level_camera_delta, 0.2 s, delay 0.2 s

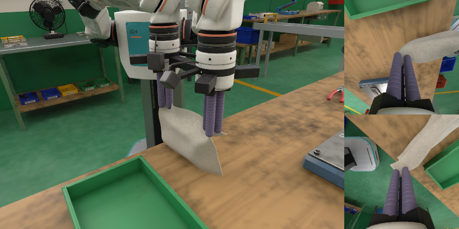R -20 237 522, 0 100 -1, 59 0 -81, 9. L 72 238 394, 0 100 0, -59 0 81, 9. Camera 1198, -1 46 89, 100 3 0

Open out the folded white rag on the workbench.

R476467487500504500498 L472467484500504500498
